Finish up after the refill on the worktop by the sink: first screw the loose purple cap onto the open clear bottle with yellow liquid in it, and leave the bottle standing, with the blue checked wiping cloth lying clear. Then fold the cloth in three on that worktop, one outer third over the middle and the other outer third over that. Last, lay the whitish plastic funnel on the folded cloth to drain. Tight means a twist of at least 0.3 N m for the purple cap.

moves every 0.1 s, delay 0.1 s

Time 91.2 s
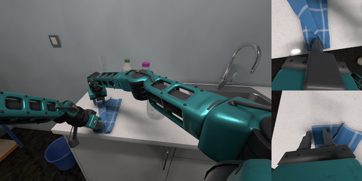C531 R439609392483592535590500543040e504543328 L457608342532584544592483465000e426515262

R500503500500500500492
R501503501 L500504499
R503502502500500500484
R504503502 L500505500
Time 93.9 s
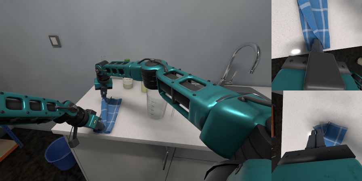C531 R448596395480594526595512529007e514536333 L457608342532584544592483465000e426516262

R518496504489512507500
R519503504489512507500
R520509503489512507500
R519515502490510506500
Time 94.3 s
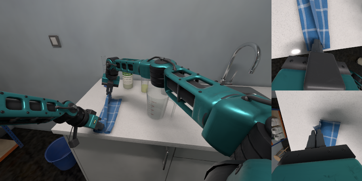C531 R457595397473595515596526508007e521535336 L457608342532584544592483465000e426516262

R517520502492509505500
R513523502493508504500
R509522502495506503513
R504514501497503502500
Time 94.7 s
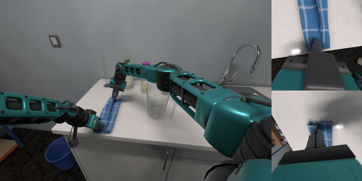C531 R463604397467594507594533492007e527540337 L457608342532584544592483465000e426516262

R502505501
hold
R501499500 L500503499
R506488499 L500492499
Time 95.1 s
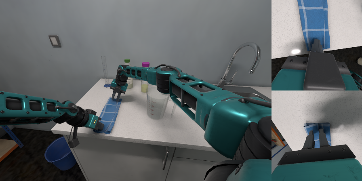C531 R464606397466594507593534490020e528542336 L457608342532584544592483465000e426516262

R512476497501499499506 L499479498
R515472495502496497500 L494470489
R516475494503492495500 L488469477
R516479495504488492500 L483474468
